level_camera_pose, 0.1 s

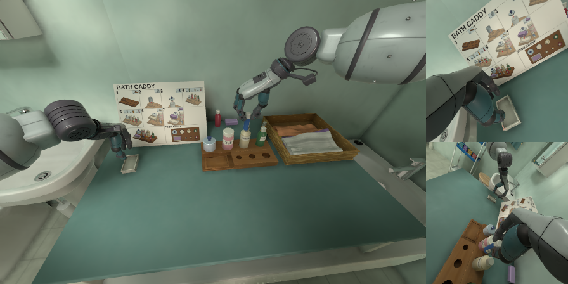R 133 305 498, 1 99 16, -100 1 3, 10, tips 21 40 153, 30 73 154, 5 69 155. L -364 442 448, 0 100 -1, 17 -1 -99, 41, tips 22 -27 153, 30 -88 155, 5 -89 154. Base. Head -6 41. Camera 528, 0 66 75, 100 0 0
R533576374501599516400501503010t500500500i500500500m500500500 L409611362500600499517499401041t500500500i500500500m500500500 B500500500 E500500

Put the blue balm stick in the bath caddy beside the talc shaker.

R530581366500599516400500499000t500514496i500492497m501495498 L409610362500600499517499401041m500501500
